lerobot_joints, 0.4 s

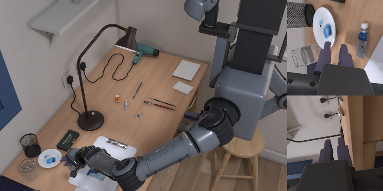R joints -50 10 -14 102 21 38 99, 262 -230 784, 100 0 0, 0 0 -100, 14. L joints 61 43 -97 72 -6 -28 8, 697 311 801, 77 0 -63, -63 0 -77, 19. Torso joints 429. Base. Camera -49 1040 2139, 30 -67 -68, -91 -40 -1
{"right_j1.pos": -49.8, "right_j2.pos": 10.0, "right_j3.pos": -14.4, "right_j4.pos": 101.8, "right_j5.pos": 21.5, "right_j6.pos": 37.8, "right_j7.pos": 98.8, "right_grip.pos": 14, "left_j1.pos": 60.9, "left_j2.pos": 43.0, "left_j3.pos": -97.4, "left_j4.pos": 71.8, "left_j5.pos": -5.6, "left_j6.pos": -27.8, "left_j7.pos": 7.9, "left_grip.pos": 20, "t1.pos": 429.2, "forward.pos": 0.0, "left.pos": 0.0, "turn_left.pos": 0.0}

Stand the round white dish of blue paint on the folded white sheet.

{"right_j1.pos": -49.8, "right_j2.pos": 10.0, "right_j3.pos": -14.5, "right_j4.pos": 101.8, "right_j5.pos": 21.5, "right_j6.pos": 37.9, "right_j7.pos": 98.8, "right_grip.pos": 14, "left_j1.pos": 59.8, "left_j2.pos": 34.4, "left_j3.pos": -96.5, "left_j4.pos": 56.2, "left_j5.pos": -5.7, "left_j6.pos": -20.9, "left_j7.pos": 7.2, "left_grip.pos": 20, "t1.pos": 429.2, "forward.pos": -0.1, "left.pos": -0.2, "turn_left.pos": 0.0}
